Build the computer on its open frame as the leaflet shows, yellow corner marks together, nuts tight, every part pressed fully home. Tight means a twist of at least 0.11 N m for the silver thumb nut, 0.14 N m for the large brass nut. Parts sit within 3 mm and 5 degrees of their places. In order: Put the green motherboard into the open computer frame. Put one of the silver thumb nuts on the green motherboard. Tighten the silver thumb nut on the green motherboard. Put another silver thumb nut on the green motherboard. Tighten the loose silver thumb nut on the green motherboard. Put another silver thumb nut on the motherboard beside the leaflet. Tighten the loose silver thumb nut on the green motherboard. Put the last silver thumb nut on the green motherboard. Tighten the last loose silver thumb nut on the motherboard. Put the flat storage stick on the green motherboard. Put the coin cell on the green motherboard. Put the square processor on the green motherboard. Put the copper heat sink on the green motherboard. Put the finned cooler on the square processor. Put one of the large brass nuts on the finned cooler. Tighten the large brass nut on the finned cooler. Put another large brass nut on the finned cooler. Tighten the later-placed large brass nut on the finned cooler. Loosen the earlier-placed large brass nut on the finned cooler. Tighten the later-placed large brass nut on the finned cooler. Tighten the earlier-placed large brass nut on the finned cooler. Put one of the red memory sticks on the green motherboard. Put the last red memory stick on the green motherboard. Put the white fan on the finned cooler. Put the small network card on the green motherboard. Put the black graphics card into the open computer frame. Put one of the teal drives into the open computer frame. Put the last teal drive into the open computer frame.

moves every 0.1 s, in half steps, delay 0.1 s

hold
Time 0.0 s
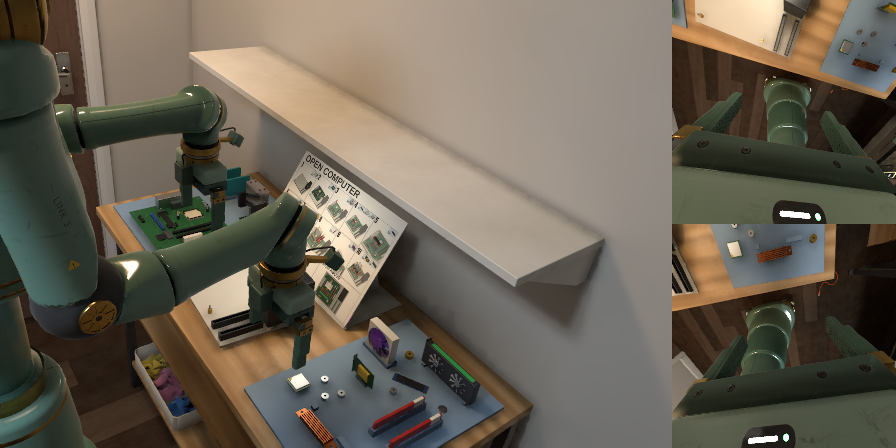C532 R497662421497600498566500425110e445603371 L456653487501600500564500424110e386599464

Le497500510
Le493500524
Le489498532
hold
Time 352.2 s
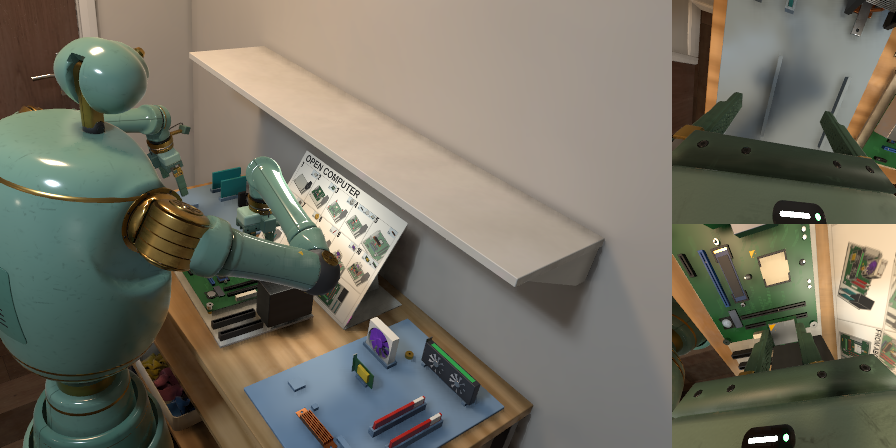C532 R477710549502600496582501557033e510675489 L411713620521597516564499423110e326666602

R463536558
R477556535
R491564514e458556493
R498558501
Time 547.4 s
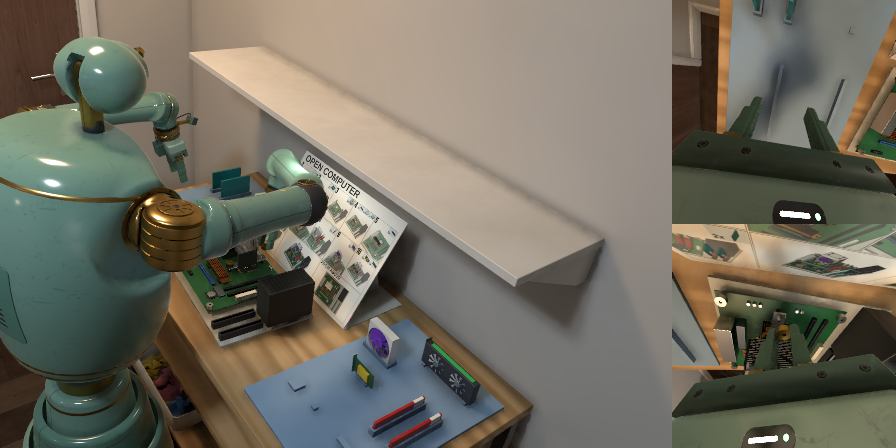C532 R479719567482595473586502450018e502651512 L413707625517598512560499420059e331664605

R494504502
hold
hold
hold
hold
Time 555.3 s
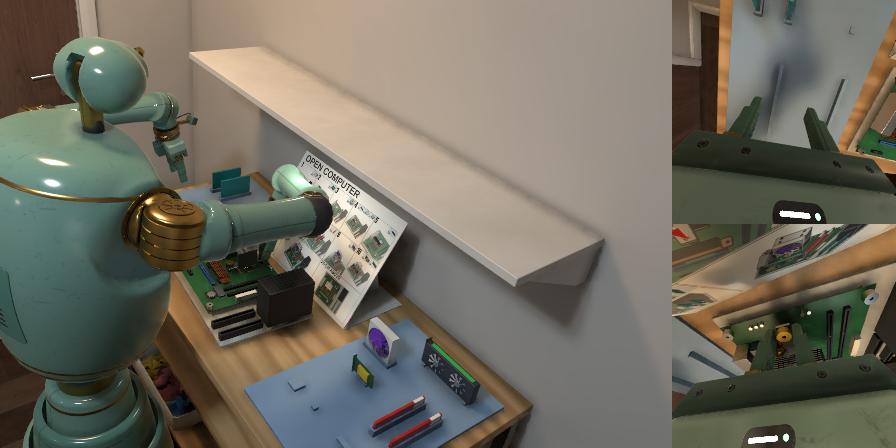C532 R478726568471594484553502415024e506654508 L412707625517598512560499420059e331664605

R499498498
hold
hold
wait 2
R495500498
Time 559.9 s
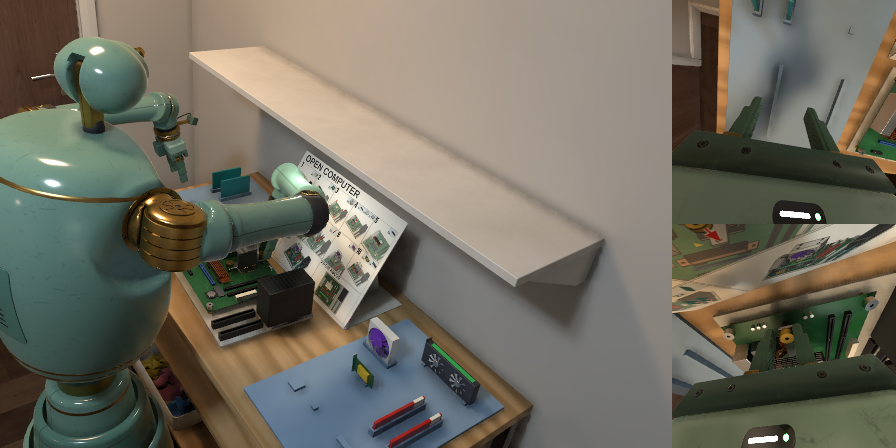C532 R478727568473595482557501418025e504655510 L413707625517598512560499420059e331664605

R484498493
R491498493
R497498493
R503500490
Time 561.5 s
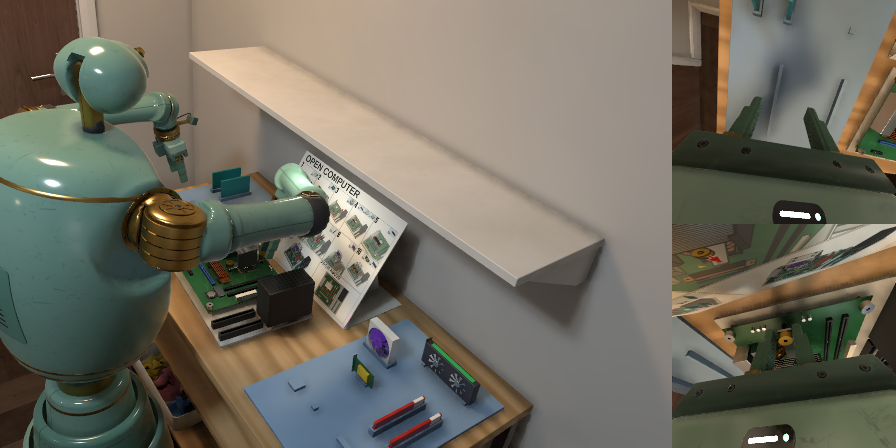C532 R479726569472594483556502417024e504655509 L413707625517598512560499420059e331664605

R488500498
R485500495
R482500492
R482498492
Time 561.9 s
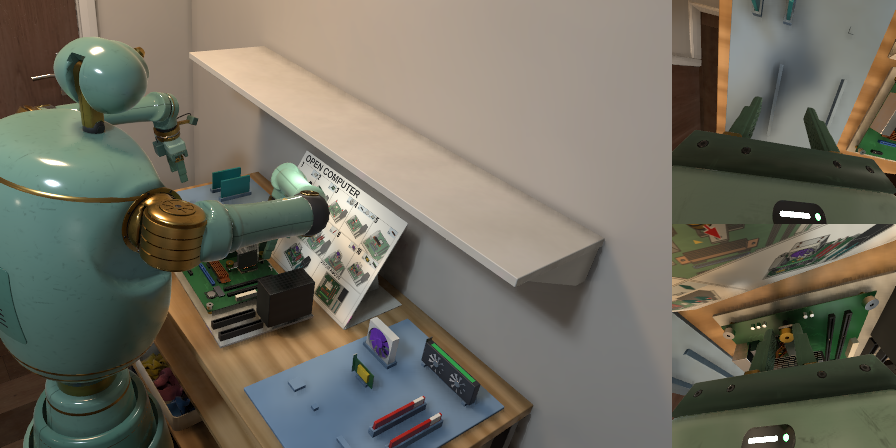C532 R477726568473595483557501418025e504655510 L413707625517598512560499420059e331664605

R484498493
R491498493
R496498491
R504498488
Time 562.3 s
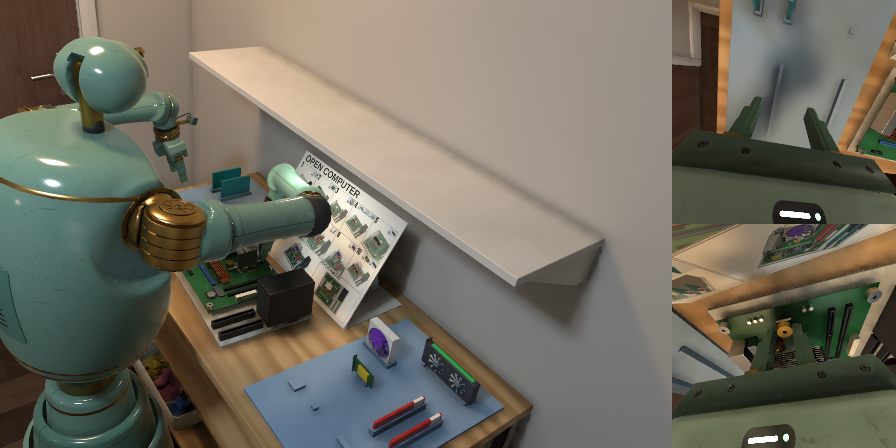C532 R475726567472595483557502418024e505655509 L412707625517598512560499420059e331664605

R508500488
R509500494
R509500501
R514500503
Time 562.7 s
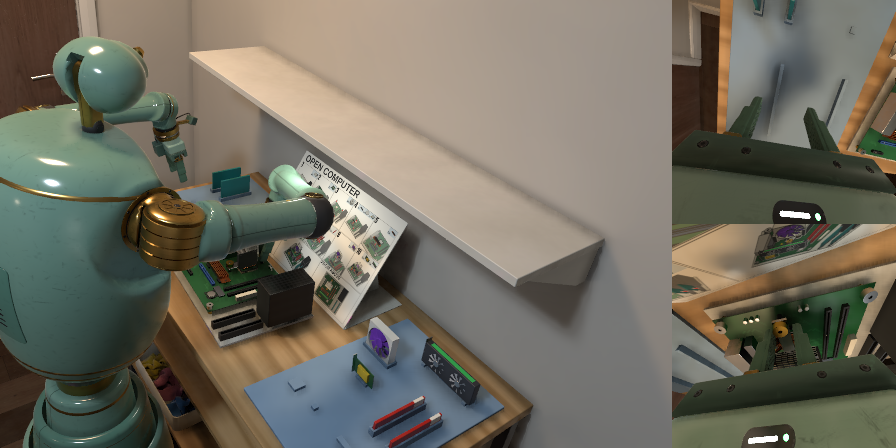C532 R476726566472594483557502418025e506655507 L412707625517598512560499420059e331664605

R517500504
R517500506
R517500504
R509500505
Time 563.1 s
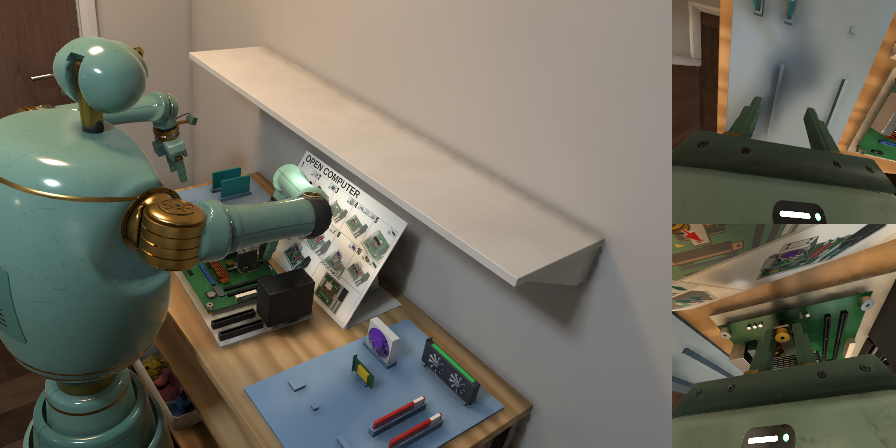C532 R479726567471594483556502417025e505655508 L412707625517598512560499420059e331664605

R503500507
R497500510
R493498509
R493498503
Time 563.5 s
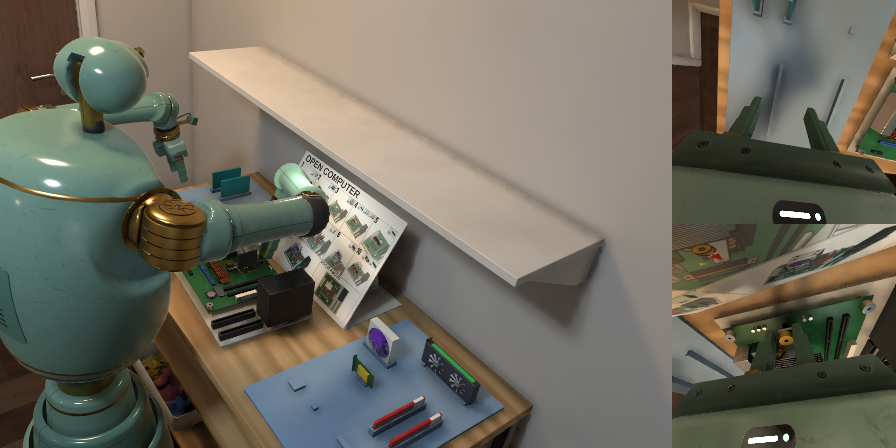C532 R479726569472594483556502417024e504655509 L413707625517598512560499420059e331664605

R490498497
R485498495
R483500494
R486500497
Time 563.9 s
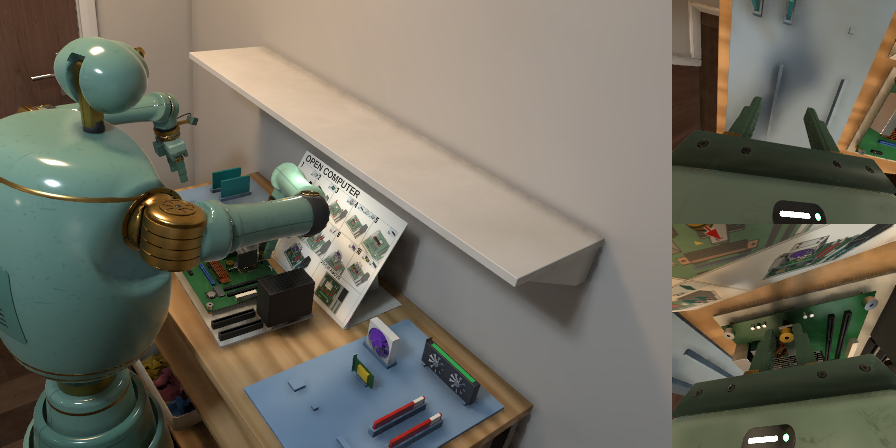C532 R478726568473595483557501418025e504655510 L413707625517598512560499420059e331664605

hold
hold
R488498498
R485498495
R491498493
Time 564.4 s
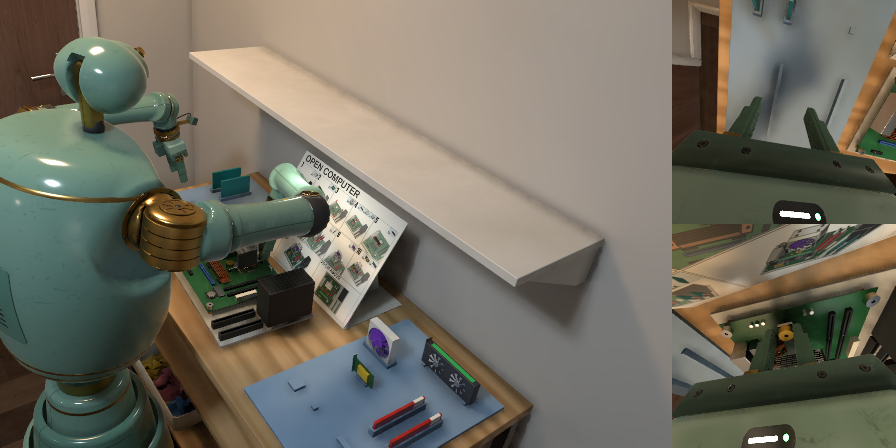C532 R476727568473595482557501418025e504655509 L413707625517598512560499420059e331664605

R497498493
R503498490
R506498489
R508498493
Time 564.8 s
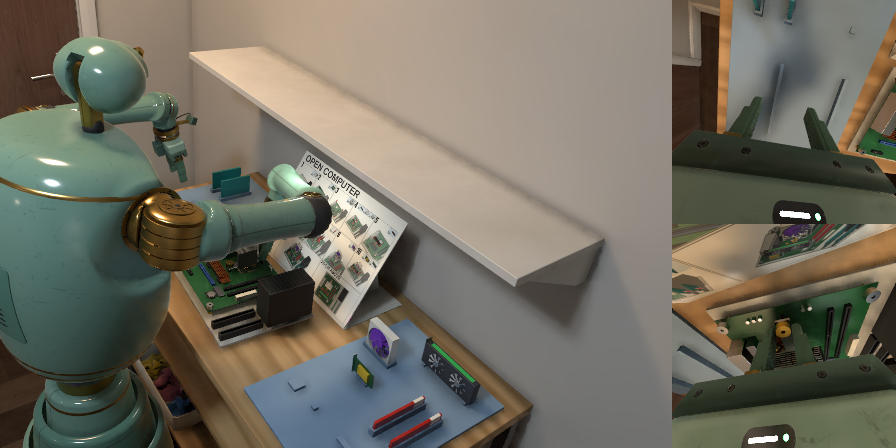C532 R476726566472595483557502418024e505655508 L412707625517598512560499420059e331664605

R508498499
R513500501
R519500503
R519502505
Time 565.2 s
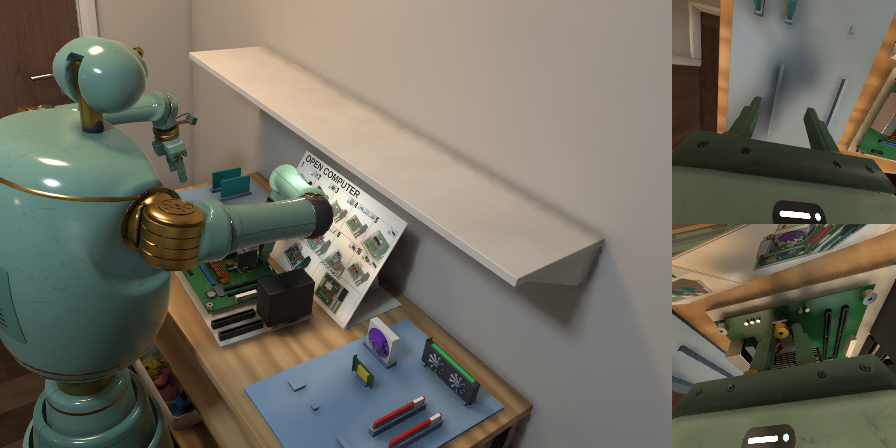C532 R477726566472594483556502417025e506655507 L412707625517598512560499420059e331664605

R519502505
R510500504
R502498506
R499498507
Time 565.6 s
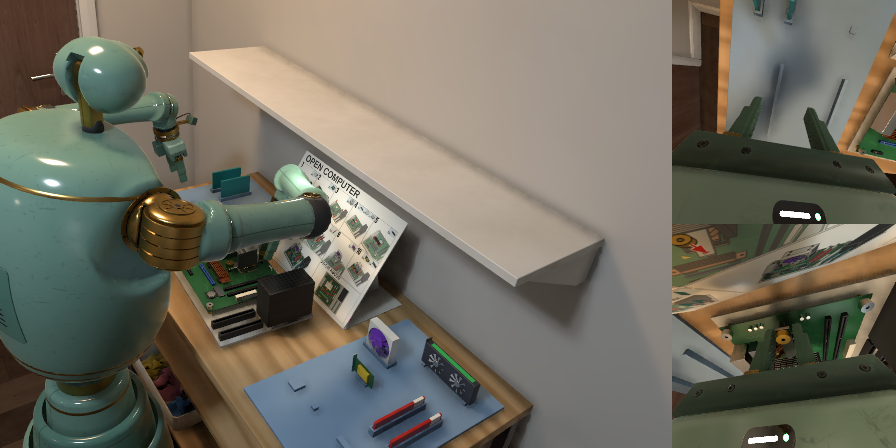C532 R479726568471594483556502417024e505655508 L412707625517598512560499420059e331664605

R493498509
R491498504
R490498497
R485498495
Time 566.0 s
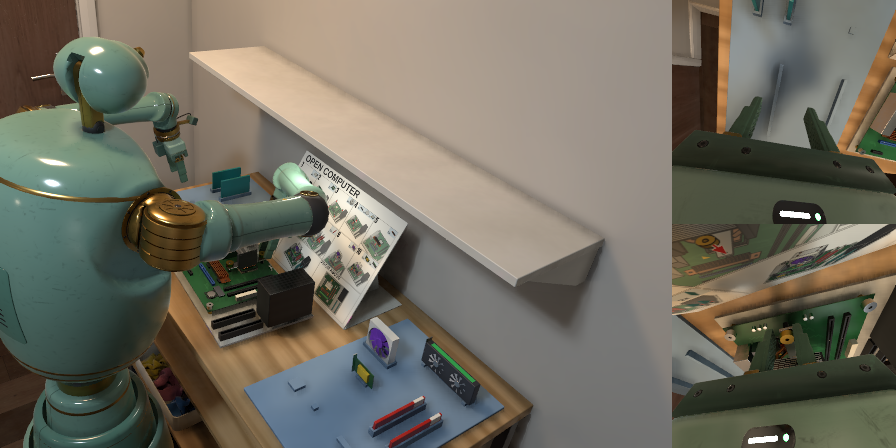C532 R479726569472594483556501417025e504655510 L413707625517598512560499420059e331664605

R483498494
R483498494
R484500491
R490500491
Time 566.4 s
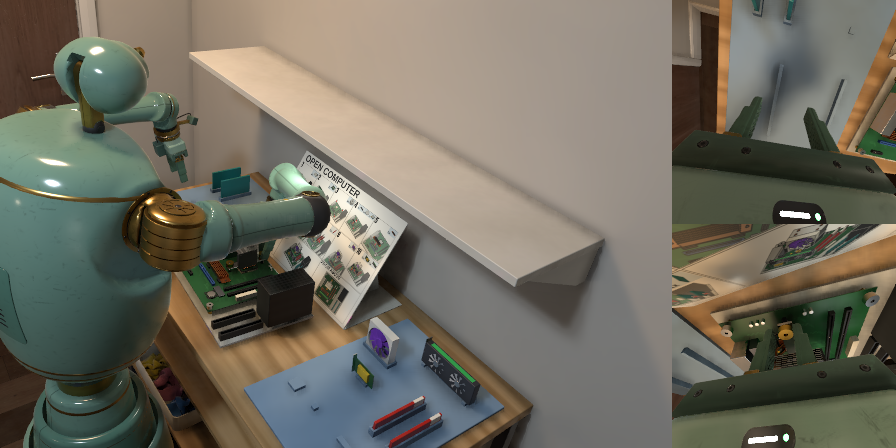C532 R476726568473595483557501418025e504655509 L413707625517598512560499420059e331664605

R498500490
R504500488
R506500489
R507498495
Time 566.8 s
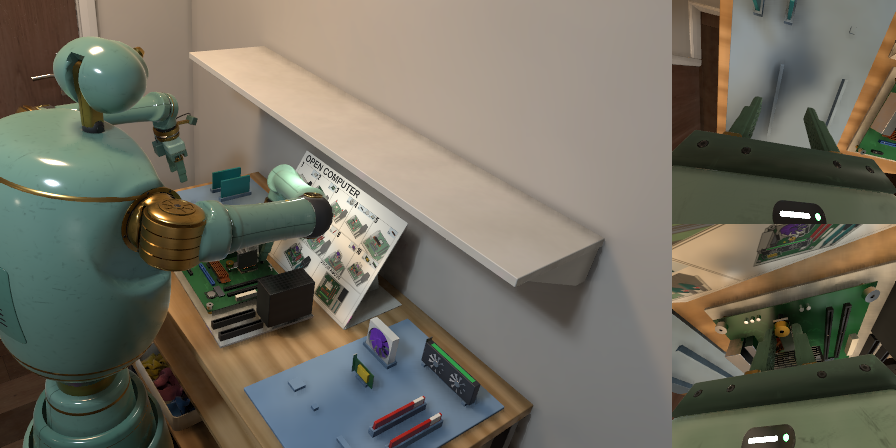C532 R476726566472595483556502417024e506655507 L412707625517598512560499420059e331664605

R510498498
R516498502
R519500503
R519500505
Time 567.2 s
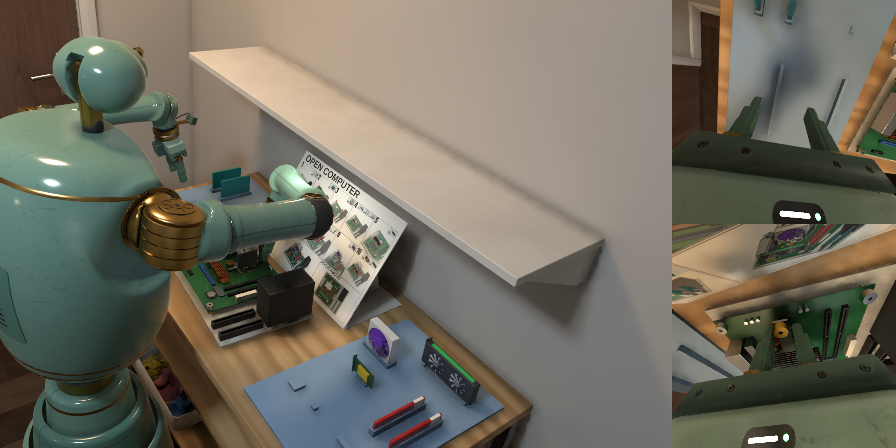C532 R477726566471594483557502418025e506655507 L412707625517598512560499420059e331664605

R519500503
R510500504
R503500507
R499500509
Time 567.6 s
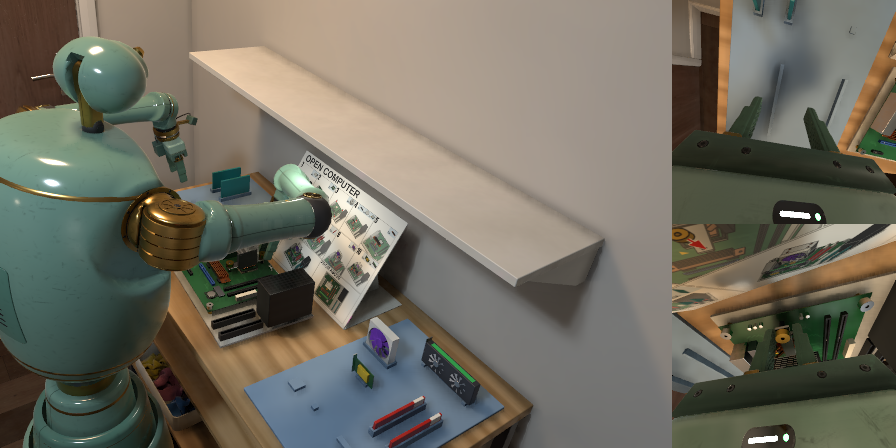C532 R479726568471594483556502417024e505655508 L412707625517598512560499420059e331664605

R495498509
R493498503
R491498499
R485498495
